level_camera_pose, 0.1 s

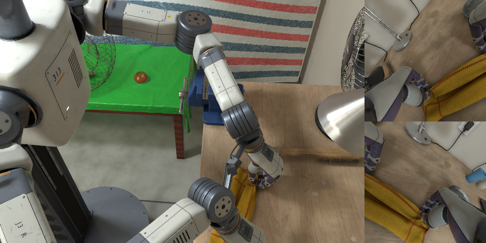R 104 826 327, -16 99 6, 92 17 -35, 0, tips 16 40 123, 20 53 125, 4 52 124, -12 50 122, -27 51 109. L 172 824 502, -16 99 6, -92 -17 35, 1, tips 15 -38 124, 21 -53 126, 4 -54 124, -13 -48 122, -28 -51 109. Base. Camera 1252, -3 75 66, 100 4 0
R526706332484599506592517465000t500500500i500500500m500500500r500500500l500500500 L543706375484599506408483535001t500500500i500500500m500500500r500500500l500500500 B500500500

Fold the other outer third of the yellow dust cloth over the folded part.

R526707332484599506592517466000t501507498i500494499m500499500r500499499l500499500 L543707376484599506408483535000t500498500i500504499m501500500
